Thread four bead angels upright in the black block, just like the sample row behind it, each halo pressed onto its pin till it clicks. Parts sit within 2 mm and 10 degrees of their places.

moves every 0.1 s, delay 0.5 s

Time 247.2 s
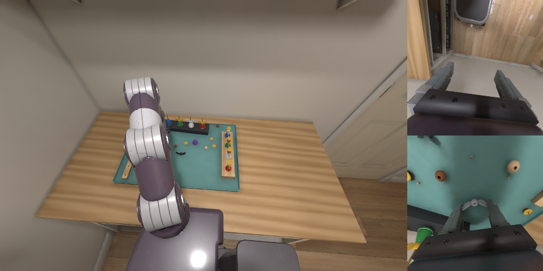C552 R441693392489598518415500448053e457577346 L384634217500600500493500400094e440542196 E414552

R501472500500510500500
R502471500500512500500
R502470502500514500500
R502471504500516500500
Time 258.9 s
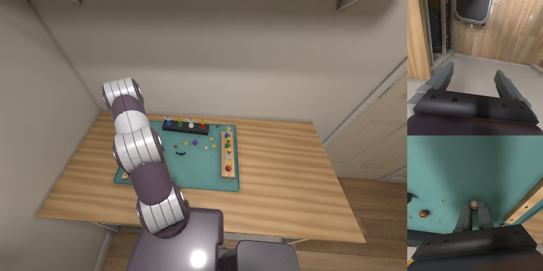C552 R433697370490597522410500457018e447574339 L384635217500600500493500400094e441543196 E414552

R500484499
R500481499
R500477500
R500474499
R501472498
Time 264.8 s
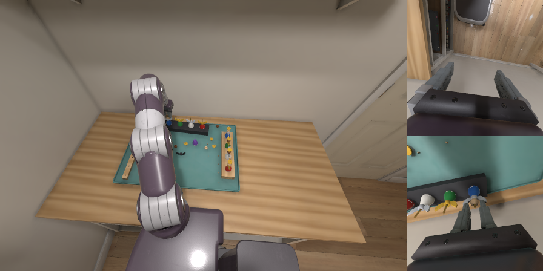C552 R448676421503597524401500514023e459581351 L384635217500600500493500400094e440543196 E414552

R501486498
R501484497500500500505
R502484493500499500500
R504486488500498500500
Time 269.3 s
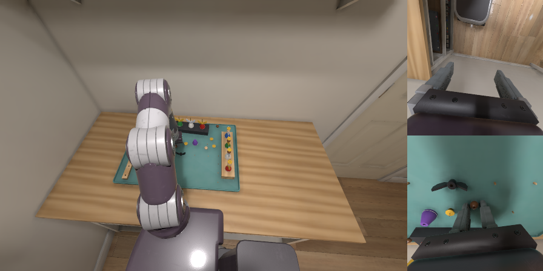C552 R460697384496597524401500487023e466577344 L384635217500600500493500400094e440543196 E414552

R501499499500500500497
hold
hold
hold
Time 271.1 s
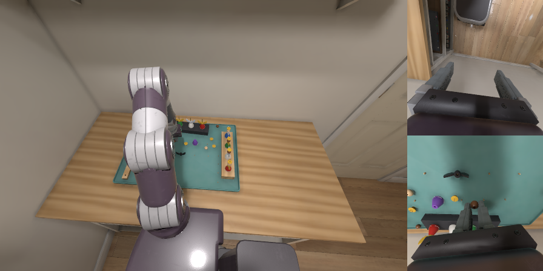C552 R460680384497597524401500487018e467562336 L384635217500600500493500400094e440543196 E414552

R504492533500510500500
R504496533500509500500
R504497531500508500500
R504498528501507500500
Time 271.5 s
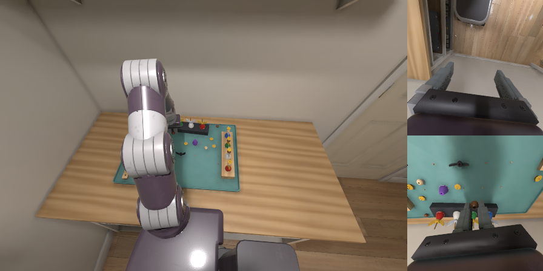C552 R461666389498597525400500492018e468557332 L384635217500600500493500400094e440543197 E414552

R503498525501505500500
R502499523501503500500
R502503519
R502508514
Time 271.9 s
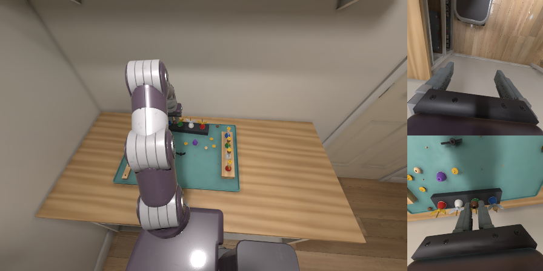C552 R463663404501597523400500507018e468562339 L384635217500600500493500400094e440543196 E414552

R502509509
R502509504
R502508501
R501506500
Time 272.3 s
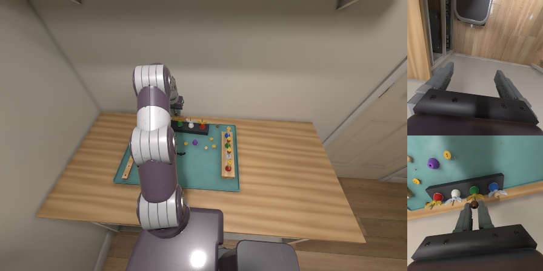C552 R464663415503597523401500513018e468569345 L384635217500600500493500400094e440543196 E414552

hold
hold
hold
hold
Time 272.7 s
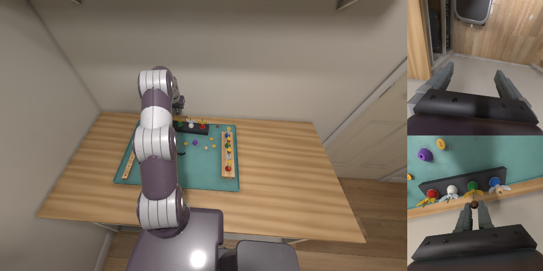C552 R464668419503597524401500513018e468573348 L384635217500600500493500400094e440543196 E414552

R501500499
R501500499500501500500
R501500500
R500501500
R500502499
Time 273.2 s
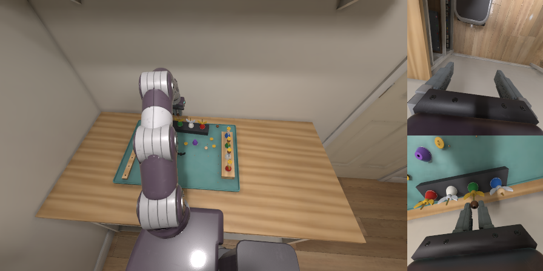C552 R464669419503597524401500513018e468574348 L384635217500600500493500400094e440543196 E414552

R500502499
R501502499
R501502499
R501503499
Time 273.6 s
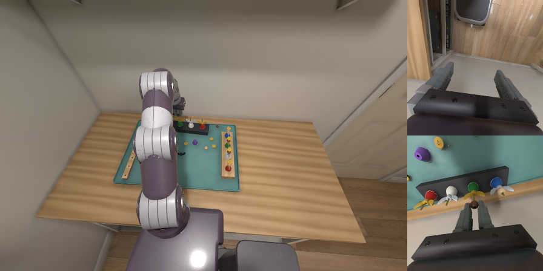C552 R465670419503597524401500514018e468575348 L384635217500600500493500400094e440543196 E414552

R501503499
R501504499
R500504499
R500504498
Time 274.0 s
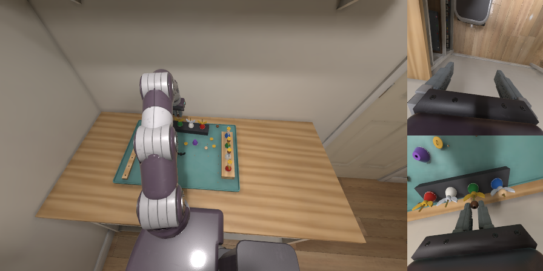C552 R465672419503597524401500514018e468575349 L384635217500600500493500400094e440543196 E414552

R500504498
hold
R501501499
hold
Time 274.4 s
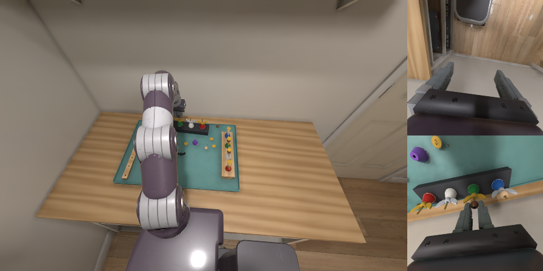C552 R465674419503597524401500514018e468577350 L384635217500600500493500400094e440543196 E414552

R500500499
hold
hold
hold
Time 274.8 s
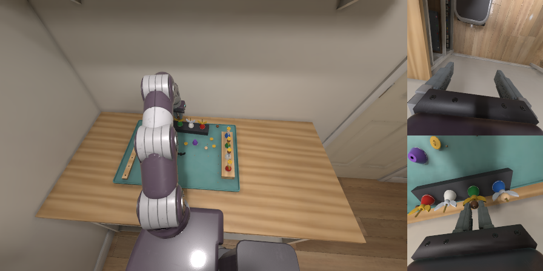C552 R465675419503597524401500514018e468578350 L384635217500600500493500400094e440543196 E414552

R501499499500500500506
hold
hold
hold
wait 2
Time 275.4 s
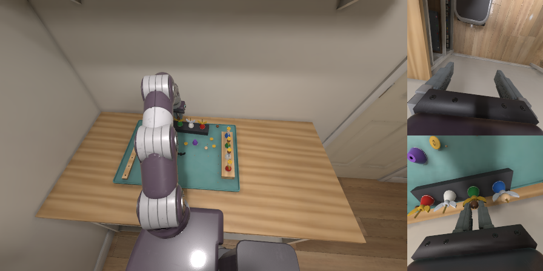C552 R465676419503597524401500514018e468578350 L384635217500600500493500400094e440543196 E414552

R500494499
R501489499
R501485500
R501483500
R504481500
R509480500501499500505
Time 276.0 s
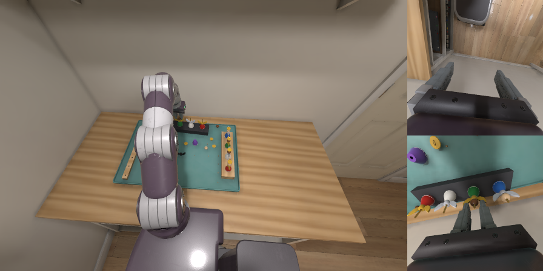C552 R465676419503597524401500514024e468577350 L384635217500600500493500400094e440543196 E414552

R517486500501498500500
R526493501501498500500
R531497501502497499500
R534499501502497499500
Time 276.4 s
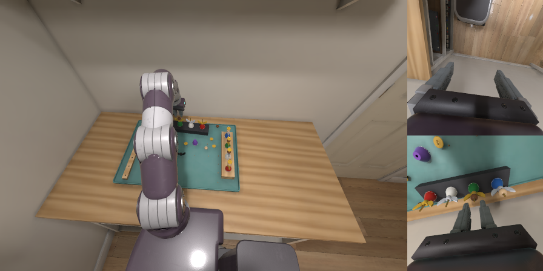C552 R465669419503597524401500514024e469573348 L384635217500600500493500400094e440543196 E414552

R535499500502497500500
R536499500503496500500
R535499499503496499500
R534499499503496499500
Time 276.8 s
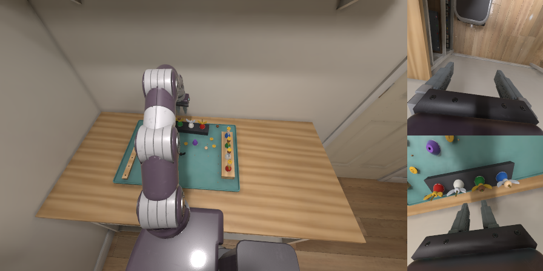C552 R474664420503597526401500511029e474571347 L384635217500600500493500400094e440543196 E414552

R535499500503496500500
R536499501503496500500
R536500501502497499500
R535501500502498499500
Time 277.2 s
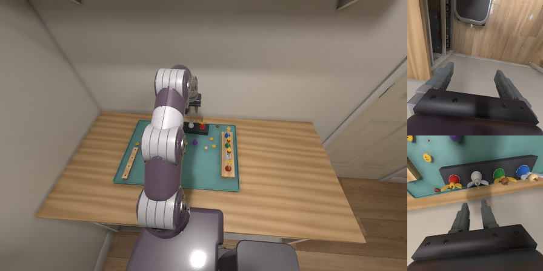C552 R489664421501596529400500505029e483571346 L384634217500600500493500400094e440543196 E414552

R533505500
R531511501
R523520501
R514528500
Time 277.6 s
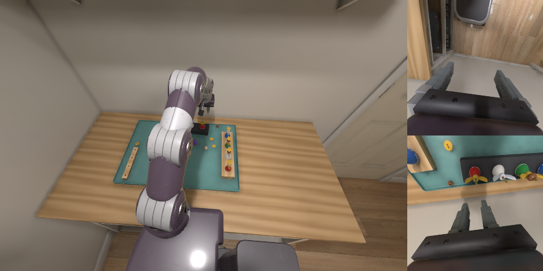C552 R505664421499594533400500499029e492573346 L384634217500600500493500400094e440543196 E414552

R506530500
R501527500
R499523499
R499519499
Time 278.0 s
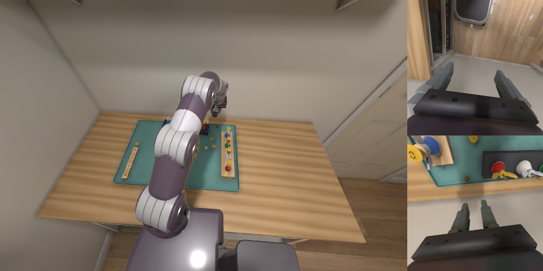C552 R519669422499594535400500497029e499580347 L384634217500600500493500400094e440543196 E414552

R499517498
R499514498
R499510499
R500506499
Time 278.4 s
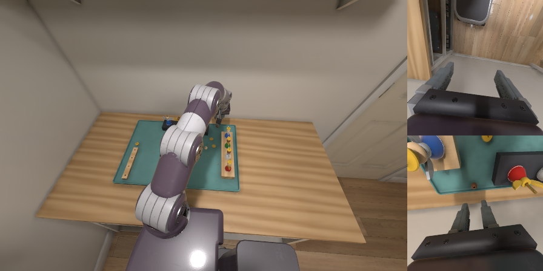C552 R522682422499594534400500498029e501589350 L384634217500600500493500400094e440543196 E414552

R500503499
hold
hold
hold
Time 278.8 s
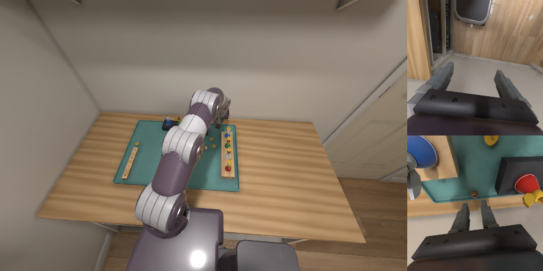C552 R522689422500594534400500498029e502593351 L384634217500600500493500400094e440543196 E414552

hold
hold
R499499499
hold
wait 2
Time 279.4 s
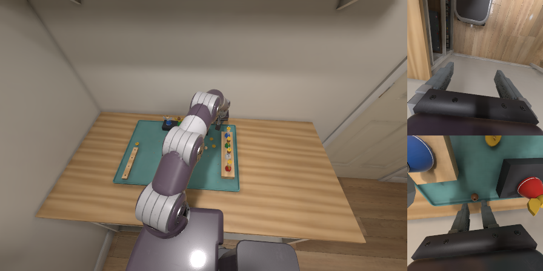C552 R522691422500594535400500498029e502594351 L384634217500600500493500400094e440543196 E414552

R499501499
R498504498
R498507498
R499508499
R500507499
R500506499
R500505499
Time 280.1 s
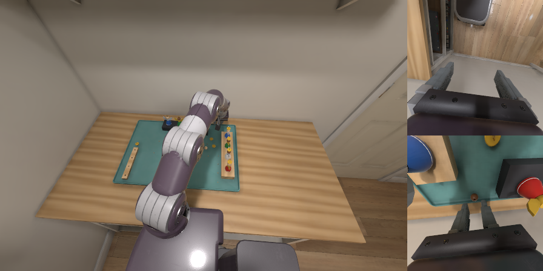C552 R521691422500594535400500498029e502595351 L384634217500600500493500400094e440543196 E414552

R500503500
hold
hold
R499499498500500500497
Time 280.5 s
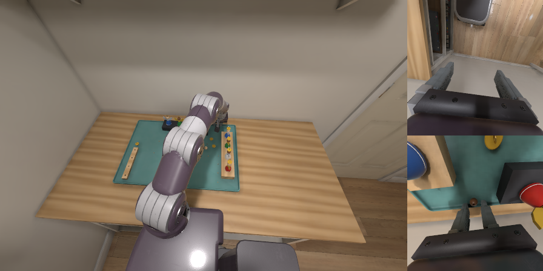C552 R521695422500594534400500498029e502597352 L384634217500600500493500400094e440543196 E414552

hold
R500499499500500500497
hold
R500499499500500500497
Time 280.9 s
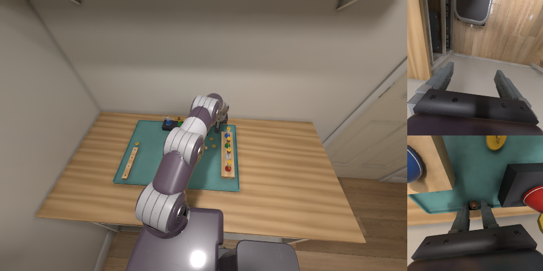C552 R521697422500594535400500498029e502599352 L384634217500600500493500400094e440543196 E414552

hold
R500499499500500500497
hold
R500499499500500500497
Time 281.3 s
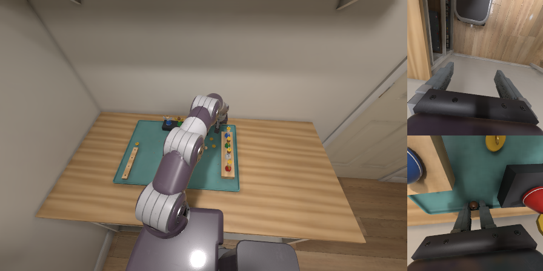C552 R521697422500594534400500498023e502599352 L384634217500600500493500400094e440543196 E414552

hold
hold
hold
R499494499
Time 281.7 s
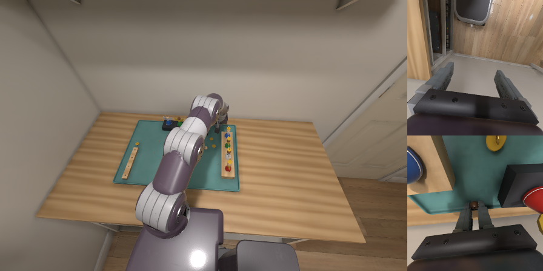C552 R521697422500594534400500498018e502599352 L384634217500600500493500400094e440543196 E414552

R499490499
R499487499
R500484500
R500481499
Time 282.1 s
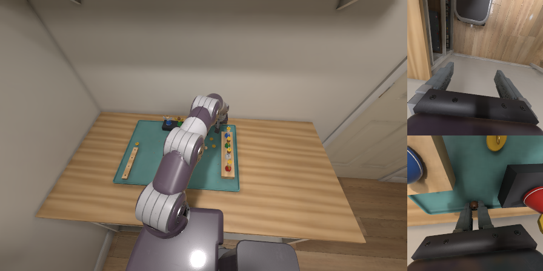C552 R521697422500594534400500498017e502599352 L384634217500600500493500400094e440543196 E414552

R499479499
R500476500
R500473500
R501470499
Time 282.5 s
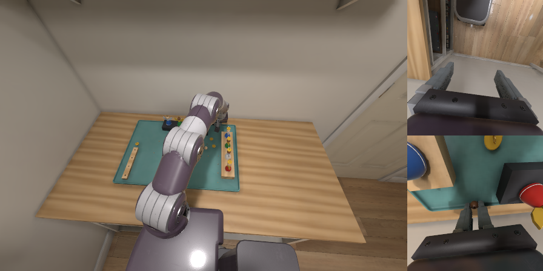C552 R521693422500594534400500498017e501595351 L384634217500600500493500400094e440543196 E414552

R500468499
R496466499500501500500
R490466499500503500500
R481473497500504500500
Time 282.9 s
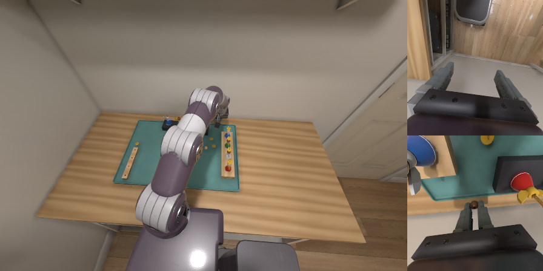C552 R521683422500594534400500498017e501587349 L384634217500600500493500400094e440543196 E414552

R472483495500504500500
R466492495500505500500
R464498495499505501500
R464499495500504501500
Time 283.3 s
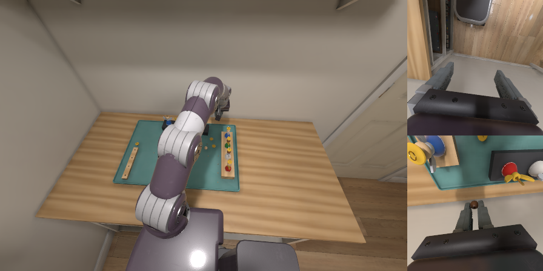C552 R520669422500594535400501499017e498577346 L384634217500600500493500400094e440543196 E414552

R465498494500504500500
R468498494500504500500
R471497495
R474499495499501501500e486494501 Le500501500
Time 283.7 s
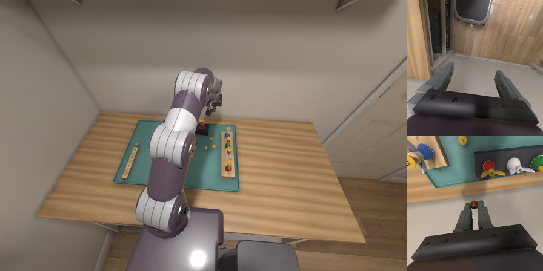C552 R507663421503594535400501507017e490571344 L384634217500600500493500400094e440543196 E414552

R477501496
R481504498500500500500
R486507497
R492509498
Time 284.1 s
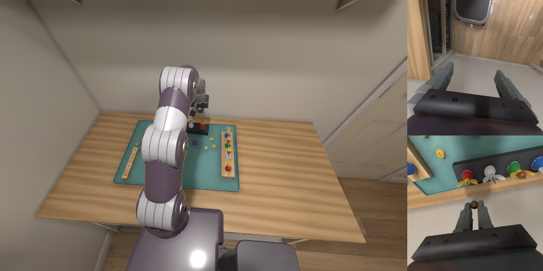C552 R492663419505594535401501513017e481567343 L384635217500600500493500400094e440543196 E414552

R496509499
R498508499
R500505499
hold
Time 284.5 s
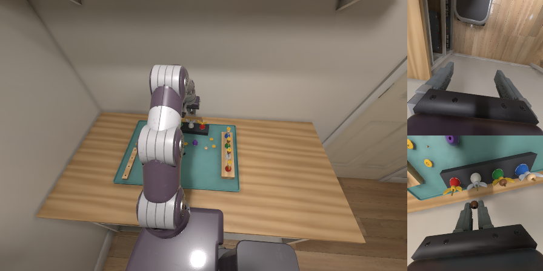C552 R483665417505594534401501513017e477567343 L384635217500600500493500400094e440544196 E414552

hold
R500499499
hold
hold
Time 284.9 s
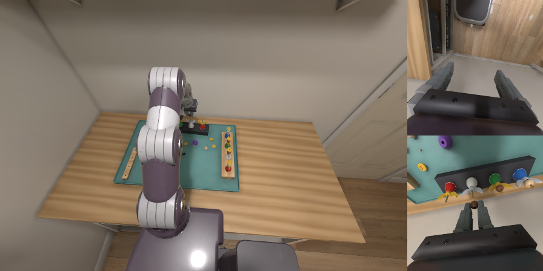C552 R481669417505594534401500513017e476569345 L384635217500600500493500400094e440544196 E414552

R501500499
R502500498
R502500498
R502501498
R501502499
R500502499
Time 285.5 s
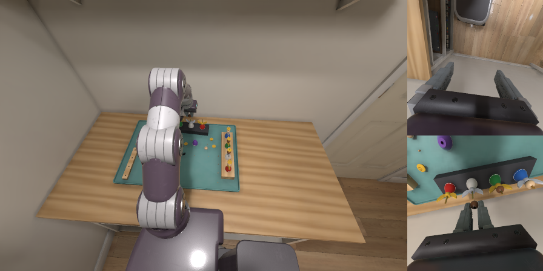C552 R481669417505594534401500513017e476569345 L384635217500600500493500400094e440544196 E414552

R500503499
R501503499
R500503499
R500503499
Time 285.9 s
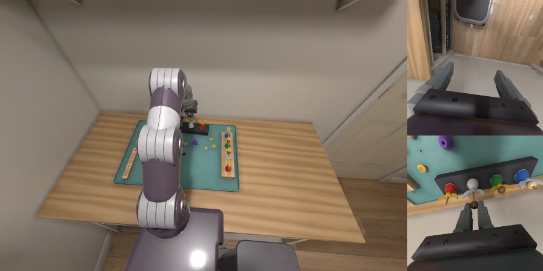C552 R482670417505594534401500513017e477570345 L384635217500600500493500400094e440544196 E414552

R500504499
R500504499
R500504499
R501504499
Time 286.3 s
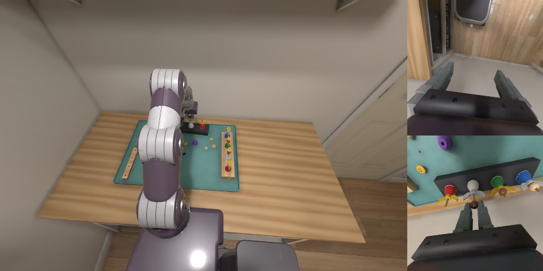C552 R482672417505594534401500513017e477571346 L384635217500600500493500400094e440544196 E414552

R501503499
R500502499
hold
hold
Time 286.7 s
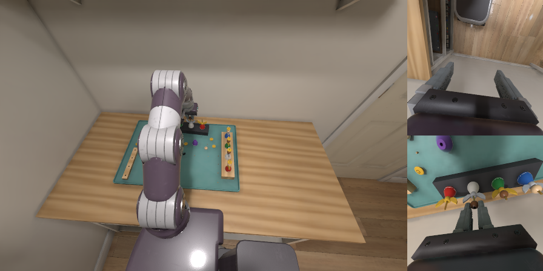C552 R481674417505594534401500513017e477572347 L384635217500600500493500400094e440544196 E414552

hold
R500499499500500500507
hold
hold
